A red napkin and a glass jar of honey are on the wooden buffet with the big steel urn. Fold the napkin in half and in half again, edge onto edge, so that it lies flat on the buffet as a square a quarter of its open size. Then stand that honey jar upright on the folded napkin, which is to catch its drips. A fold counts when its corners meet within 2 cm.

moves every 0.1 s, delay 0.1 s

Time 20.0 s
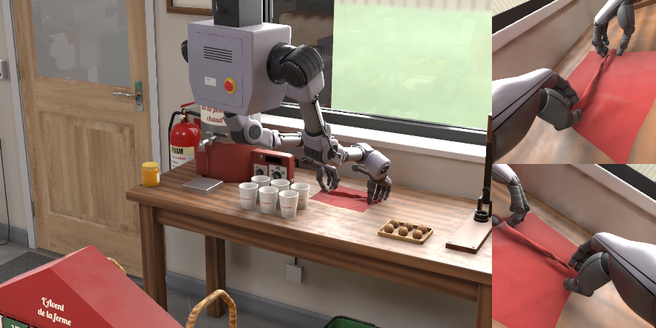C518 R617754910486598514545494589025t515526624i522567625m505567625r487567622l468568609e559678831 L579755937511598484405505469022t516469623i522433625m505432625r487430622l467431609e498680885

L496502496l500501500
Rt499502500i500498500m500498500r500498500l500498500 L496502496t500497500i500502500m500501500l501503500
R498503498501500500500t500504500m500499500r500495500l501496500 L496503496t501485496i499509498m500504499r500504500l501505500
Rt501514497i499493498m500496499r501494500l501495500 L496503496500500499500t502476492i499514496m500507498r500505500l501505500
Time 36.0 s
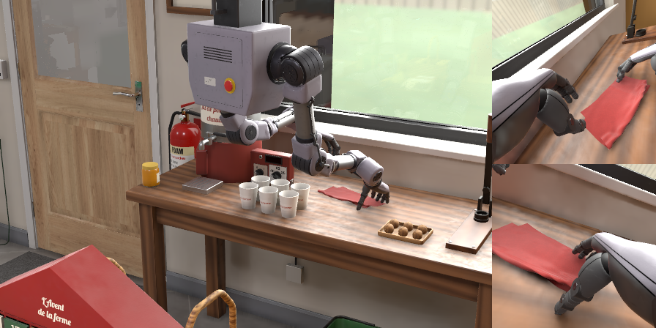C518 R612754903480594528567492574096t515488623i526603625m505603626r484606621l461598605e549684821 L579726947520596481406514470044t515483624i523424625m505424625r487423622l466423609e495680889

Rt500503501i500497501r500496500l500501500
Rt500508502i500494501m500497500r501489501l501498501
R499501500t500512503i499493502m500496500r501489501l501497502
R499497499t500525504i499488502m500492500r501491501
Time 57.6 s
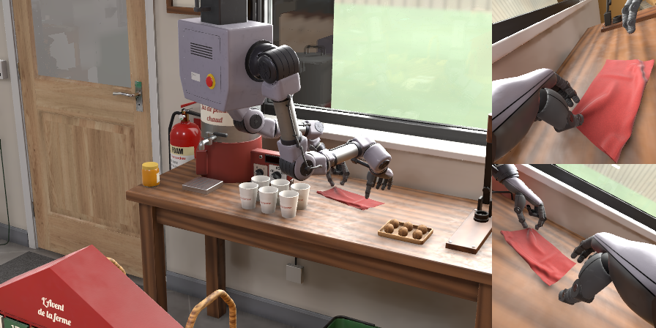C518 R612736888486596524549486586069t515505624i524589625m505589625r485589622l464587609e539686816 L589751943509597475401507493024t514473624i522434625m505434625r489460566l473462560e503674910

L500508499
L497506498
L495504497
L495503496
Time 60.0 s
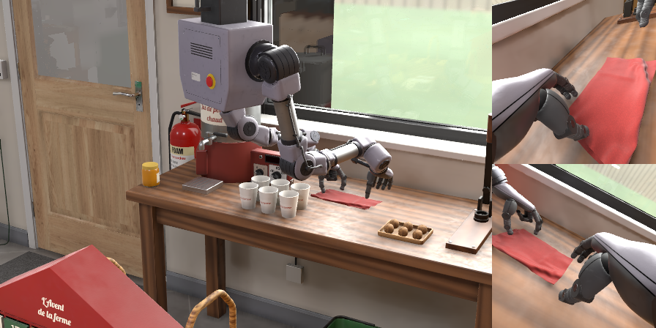C518 R612736888486596524549486586069t515505624i524589625m505589625r485589622l464587609e539686816 L583754939513595473405504468069t515497624i524416625m505411625r489460566l473462560e495680900

L496504497499497500500
L496503497499498500500t499506500i501494500m500494501
L496503497499498500500t499505500m500494501
L496504497499498500500t499504500i500495500m500493501
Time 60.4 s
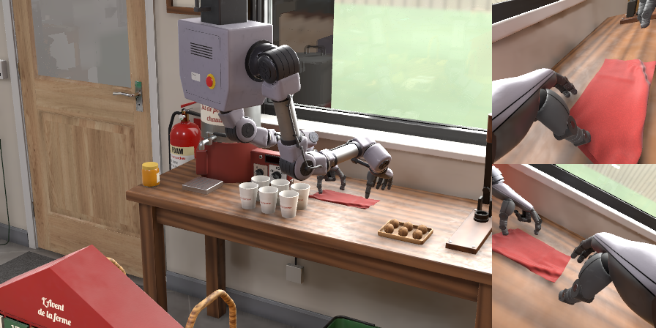C518 R612736888486596524549486586069t515505624i524589625m505589625r485589622l464587609e539686816 L582754939514595472406504465083t514505624i525409625m505405625r489460566l473462560e493681898

L496504497499498500500t500503500i500496500m500493500
L496504497t500503500i500496500m500492500
L496504497499499500500i500497500m500493500
L496504497499498500500t500503500i500496500m500493500
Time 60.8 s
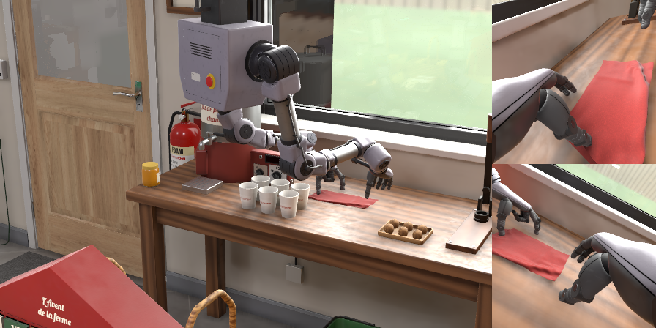C518 R612736888486596524549486586069t515505624i524589625m505589625r485589622l464587609e539686816 L581754938515595472407504463091t515508624i525405625m505399625r489460566l473462560e492682897

L496503497t500502500
L497503497499499500500t500500501m500498500
L498503498
Lt499497501m500502501
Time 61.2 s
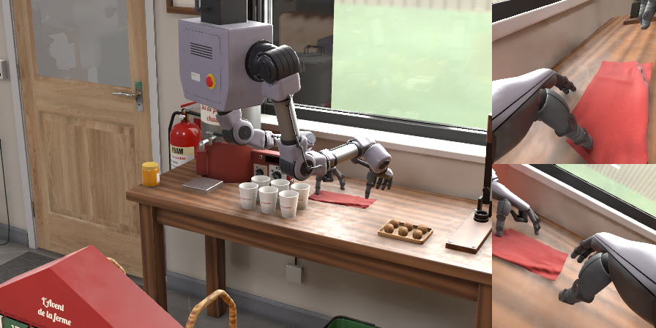C518 R612736888486596524549486586069t515505624i524589625m505589625r485589622l464587609e539686816 L580755938516595472408504461096t515509624i525402625m505395625r489460566l473462560e491683896

Lt500497501i500502500m500501501
Lt500486503i500507501m500508501r500500498l500500498
Lt500476504i499511502m500514501r500500497
Lt500472503i499512501m500516500l500500497
Lm500511500r500500497
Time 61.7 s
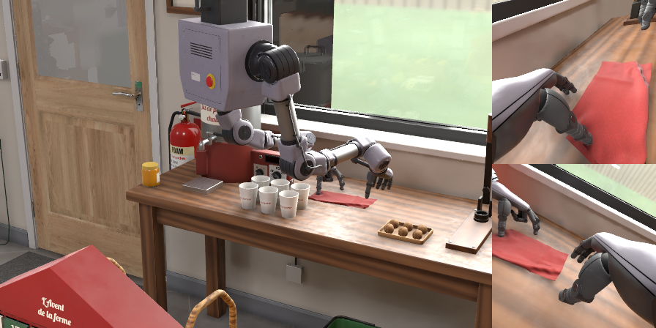C518 R612736888486596524549486586069t515505624i524589625m505589625r485589622l464587609e539686816 L580754938516595471408504461071t517495627i524412627m505406626r489460564l473462558e491683896

Lt499487499r500500497l500500498
Lt498496498i500500499m500501500l500500498
Lt498501498i500498499m500499500r500500497l500500498
Li500499499m500499500l500500498
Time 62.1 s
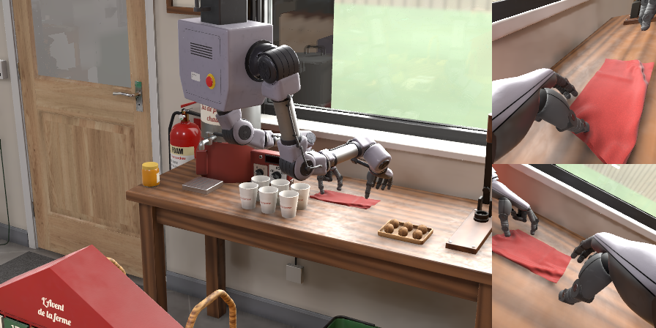C518 R612736888486596524549486586069t515505624i524589625m505589625r485589622l464587609e539686816 L580754938515595471408503461061t518489626i524415626m505411625r489460560l473462555e491683896

Lt498502499i500501499m500500501r500499497l500499498
L499501498m500501500
L498495498i500502500r500499500
L499485498t498504499i500496500r500501508l500501506
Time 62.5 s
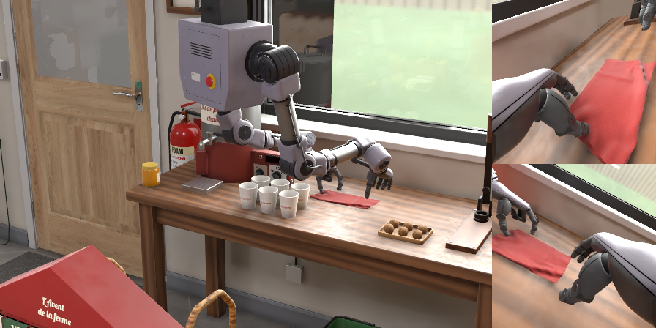C518 R612736888486596524549486586069t515505624i524589625m505589625r485589622l464587609e539687816 L580754937516595471408504461062t516491625i524416625m505411625r488459558l473461553e490683895

L500475500t499507499i501493500m500497500
L496474502t499509499i501490500m500493500
L494485502t500511500i501489500m500490500r500500502
L496496501i501492500
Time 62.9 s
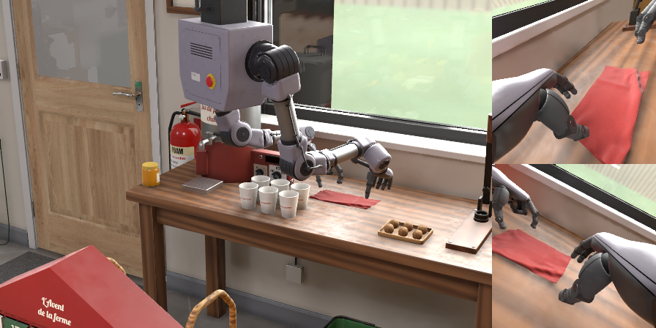C518 R613736888486596524549486586069t515505624i524589625m505589625r485589622l464587609e539686816 L579745938516595472408504461076t515498624i525408625m505407625r489460566l473462559e488684892

hold
hold
L487486503
L476475505
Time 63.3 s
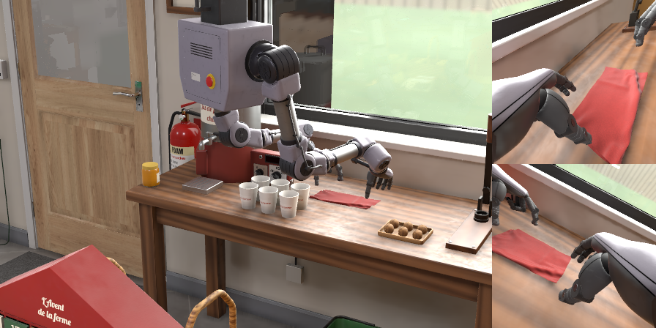C518 R612736888486596524549486586069t515505624i524589625m505589625r485589622l464587609e539686816 L578745938516594471408504462088t515505624i525402625m505402625r489460566l473462559e487685892

L479480505
L492493502
hold
hold
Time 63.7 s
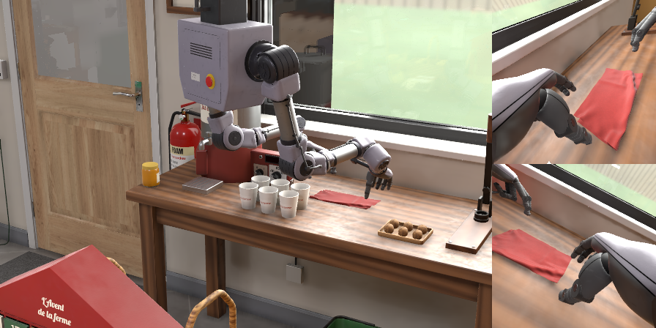C518 R613736888486596524549486586069t515505624i524589625m505589625r485589622l464587609e539686816 L572738939516594471408504461088t515505624i525402625m505402625r489460566l473462559e482686891

hold
B500499501
B499490507
B497475519
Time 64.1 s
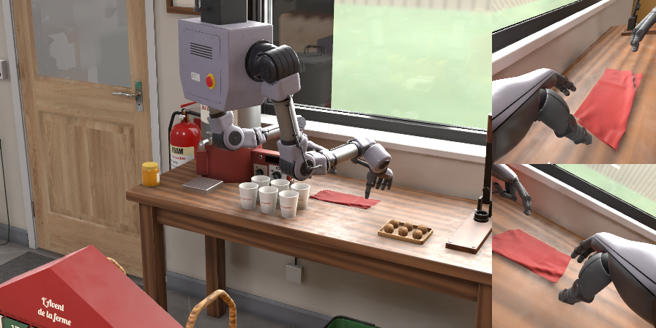C518 R612736888486596524549486586069t515505624i524589625m505589625r485589622l464587609e539686816 L572738939516595471408504461088t515505624i525402625m505402625r489460566l473462559e482686890

B496460531
B495451539
B495451538
B496461530
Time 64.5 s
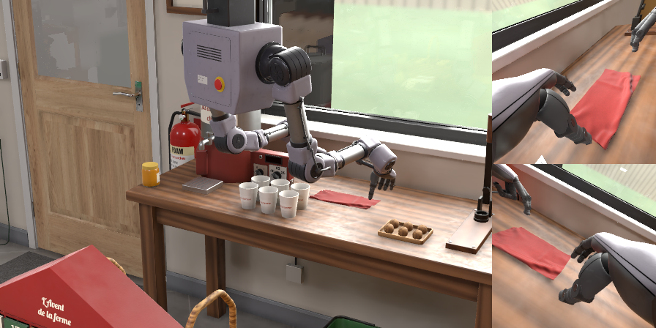C518 R616736885484596522541486590069t515505624i524589625m505589625r485589622l464587609e551686806 L571738932519594473412504453088t515505624i525402625m505402625r489460566l473462559e487686874

B498476519
hold
hold
hold
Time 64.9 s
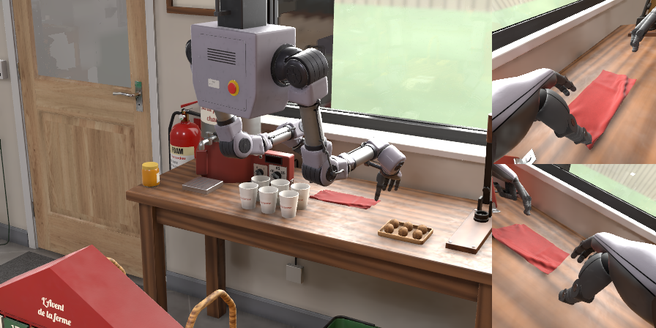C518 R618736883483596521537486592069t515505624i524589625m505589625r485589622l464587609e555686803 L571738929520594474414504449088t515505624i525402625m505402625r489460566l473462559e489686869

hold
hold
hold
hold
